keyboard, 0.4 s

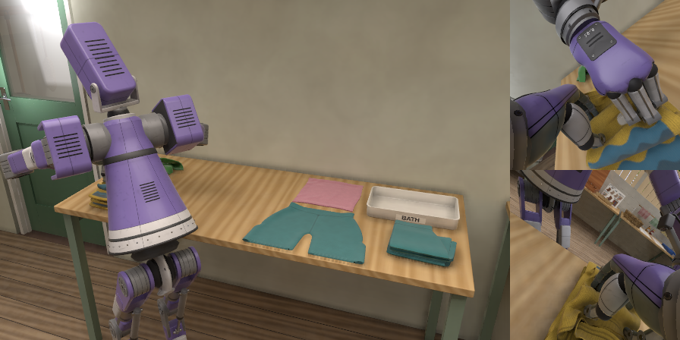R -557 794 1713, 0 100 0, -37 0 -93, 35, tips 15 18 125, 20 69 125, 4 69 125, -12 65 122. L -644 793 1748, 0 100 1, -37 1 -93, 34, tips 15 -22 124, 21 -71 126, 4 -70 125, -13 -64 122. Base. Camera 879, -1 39 92, 100 1 0

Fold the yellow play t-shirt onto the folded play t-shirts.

R> a6 r1 s12 x2 L> a6 s13 x1
